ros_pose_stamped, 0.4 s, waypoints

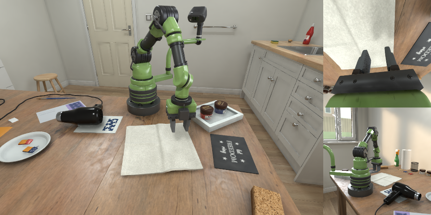R 320 -40 77, -1 0 -100, 48 88 -1, 38. Camera 669 -383 424, -70 53 -48, 60 80 0
pose: {position: {x: 0.3201, y: -0.0400, z: 0.0768}, orientation: {x: -0.247, y: -0.969, z: 0.003, w: 0.003}}
gripper: {position: 0.0382}

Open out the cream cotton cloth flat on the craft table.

pose: {position: {x: 0.3436, y: -0.0083, z: 0.0223}, orientation: {x: -0.263, y: -0.965, z: 0.000, w: 0.000}}
